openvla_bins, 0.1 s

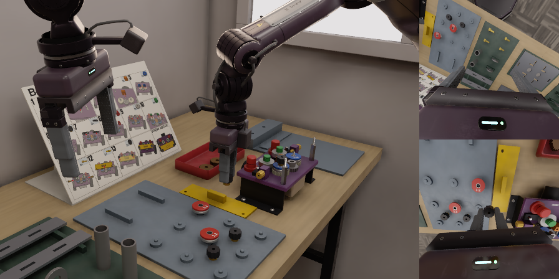R 40 79 976, -4 92 38, 43 -33 84, 24. L -163 8 596, 8 88 46, -23 47 -86, 110. Base. Camera 541, 3 -93 -38

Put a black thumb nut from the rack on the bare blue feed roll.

141 118 136 130 92 114 47 128 128 128 128 128 128 255 128 128 128
